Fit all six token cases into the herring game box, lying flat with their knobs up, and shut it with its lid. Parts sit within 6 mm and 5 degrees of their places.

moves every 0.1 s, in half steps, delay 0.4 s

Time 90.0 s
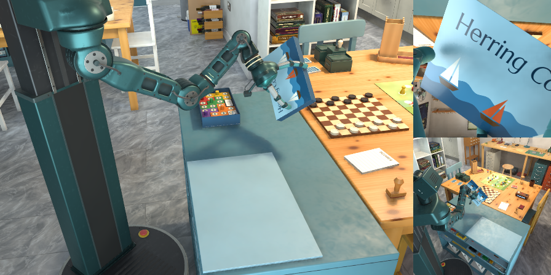C532 R567648567576562518514457589148t500423651i586550642m414550642e477636541

R454510576551514527500
R449506575550514531500
R446504575547514534500
R445500577546512535500
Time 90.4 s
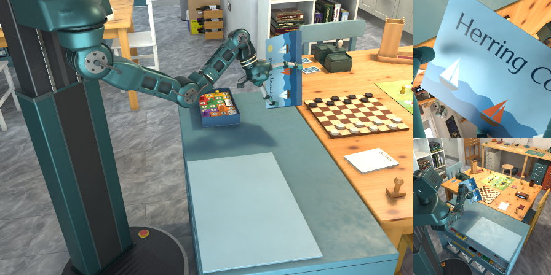C532 R563649583575558531530427562148t500423651i586550642m414550642e477635543

R445494574546512535500
R444490566543514538500
R440490562541514541500
R438488555535514545500
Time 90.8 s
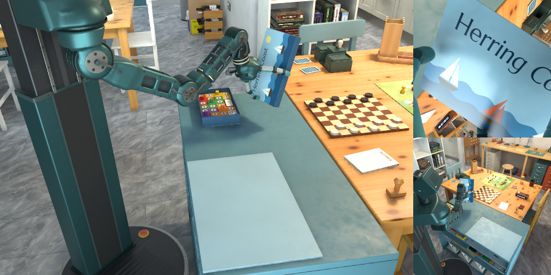C532 R552651600567560544553420528148t500423651i586550642m414550642e476635545

R436488548533516548500
R439490539526518549500
R438494528517518553500
R440498519512520553500
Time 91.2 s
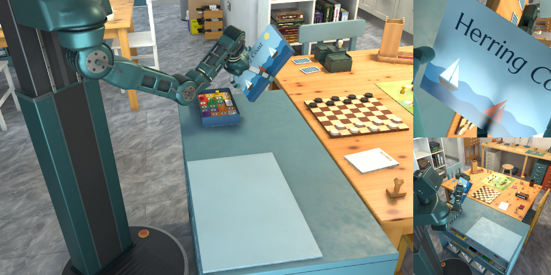C532 R539650615555561557576435497148t500423651i586549642m414550642e475635547

R441502512506522553500
R444506503499522555500
R446508498492522554500
R448510492488524553500
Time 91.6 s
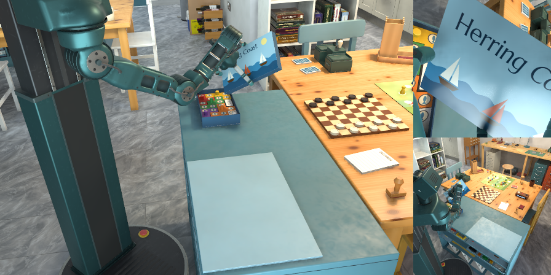C532 R525648624539568562592469476148t500423651i586549642m414550642e473635548

R450510487485524551500
R449510482480524549500
R452512482477526547500
R456512483476528545500
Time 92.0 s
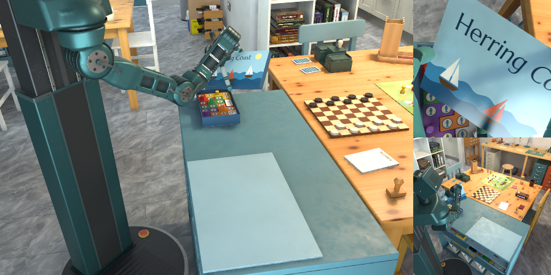C532 R512650625519580557591507460148t500423651i586549642m414550642e472636548

R459510485474530544500
R473510495477536538500
R489510504481538531500
R499506504490526518500
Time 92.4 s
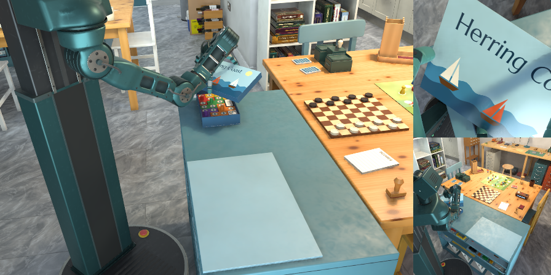C532 R501652621497590543574531441148t500423651i586549642m414550642e471637548

hold
R500500500500502500500
hold
hold
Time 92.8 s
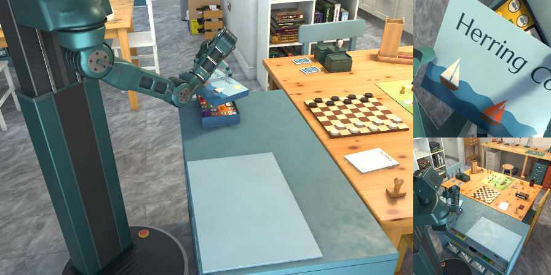C532 R494655620480593531546537419148t500423651i586550642m414550642e470638549

hold
R521506513499522501500
R540514527497542503500
R544526531499548501500
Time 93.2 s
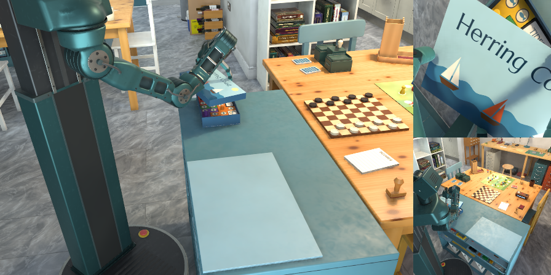C532 R494655620478593530541537417148t500423651i586550642m414550642e470638549

R541534526499542499500
R526544515499526499500
R513548506501514499500
R503540503
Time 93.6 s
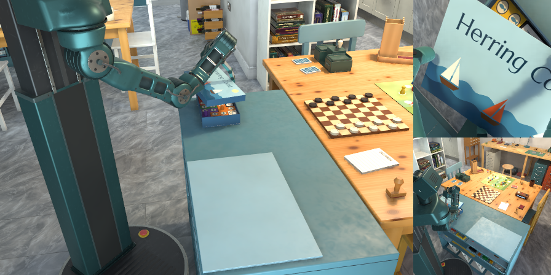C532 R499657623482593532528536411148t500423651i586550642m414550642e470638549

R501528501
hold
R500504500
hold
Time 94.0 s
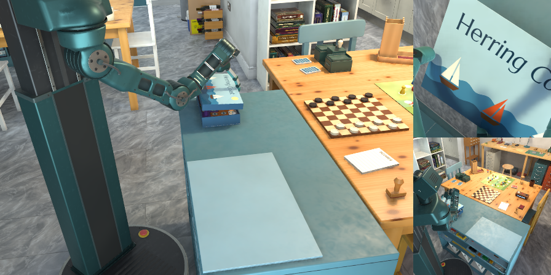C532 R505666627489593535508536407148t500423651i586550642m414550642e467641548

hold
hold
hold
hold
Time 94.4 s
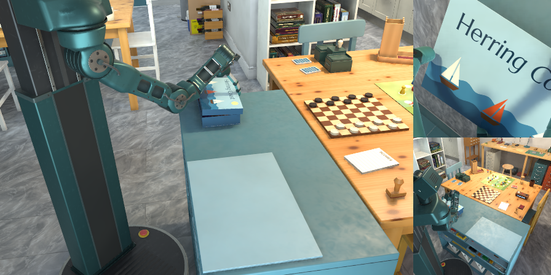C532 R505669627490593535508536407148t500423651i586550642m414550642e466643548

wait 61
R499506501496500499500
R499512501493500499500
R499520501494500500500
R499524501
R495518503
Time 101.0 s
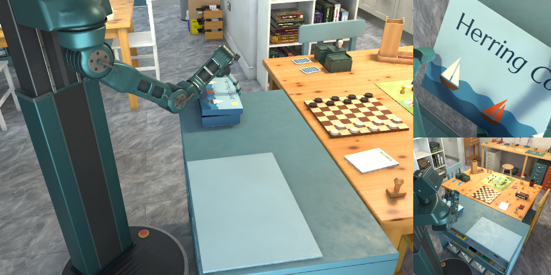C532 R505669627490593536508536407148t500423651i586550642m414550642e466643548

R490506505
R489502506
R491502508
R492504506498500496500
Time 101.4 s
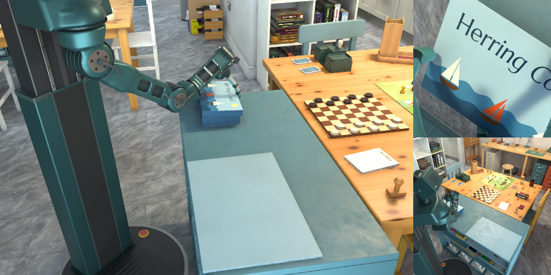C532 R505674628490594532508533406148t500423651i586550642m414550642e466642549

R493508505498500493500
R495510503497500492500
R497510503495500493500
R497510503497500495500
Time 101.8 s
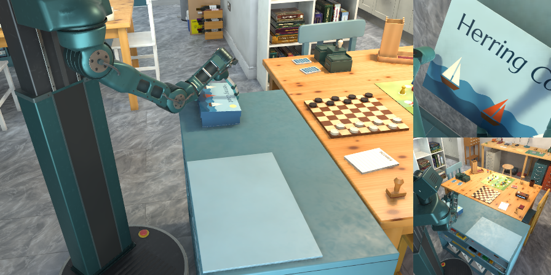C532 R503675629490594532508533406148t500423651i586550642m414550642e465643549

R499510501498500496500
R499512499498500496500
R501514499
R503510497
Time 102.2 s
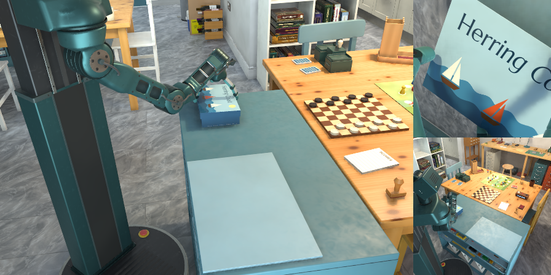C532 R502677629495595530510530405148t500423651i586550642m414550642e463644549

hold
hold
hold
hold
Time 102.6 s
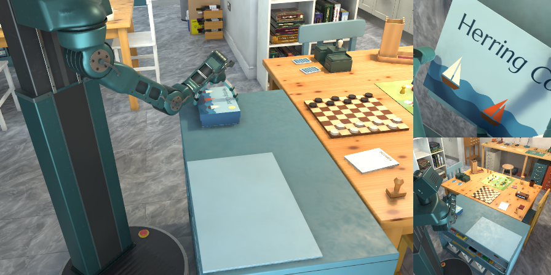C532 R502679629497596529511529405148t500423651i586550642m414550642e462645549

hold
R500500500
R500504500
R500508500
R500510500
R500500500
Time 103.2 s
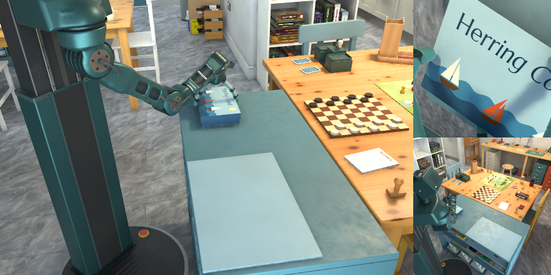C532 R503680629497596529511529405148t500423651i586550642m414550642e462645549

hold
hold
hold
hold
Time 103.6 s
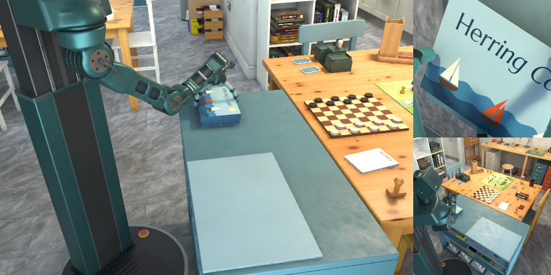C532 R503681629497596529510529405148t500423651i586550642m414550642e462645549

hold
hold
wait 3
Rt500494498i478487510m522487510
Rt500481493i494497505m506497505
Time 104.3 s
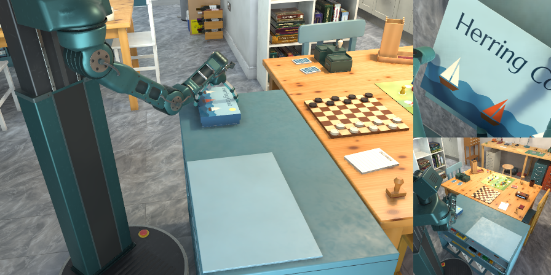C532 R503680629497596529510529405148t500423651i586550642m414550642e462645549

Rt500471486i506504497m494504497
Rt500476487i509505495m492505495
Rt500486491i508505494m492505494
hold
Ri501501499m498501499
R500498500
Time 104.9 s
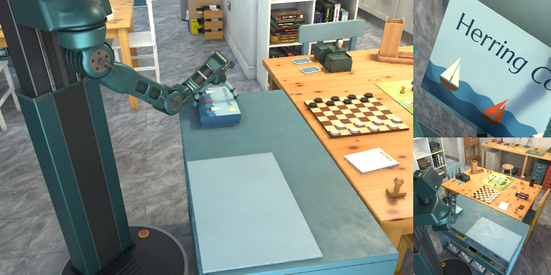C532 R503680629497596529510529405148t500401641i589552641m410552641e462645549

R499482501m501500500
R499462501
R499436501
R499418499
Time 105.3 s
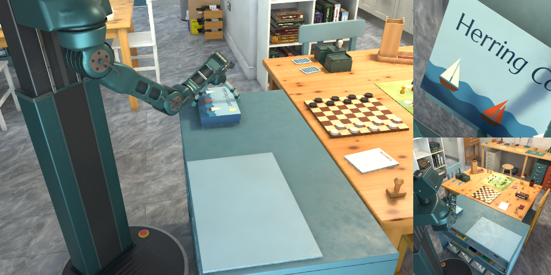C532 R503681629497596529511529405148t500392635i595555637m405555637e462645549

R499412499
R501420499m498501499
R501436499
R501454499
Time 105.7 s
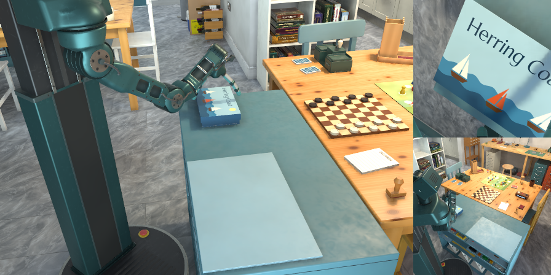C532 R502671629497596529510529405148t500392635i595555637m407554638e463643550

R501474501
hold
R500500500
hold
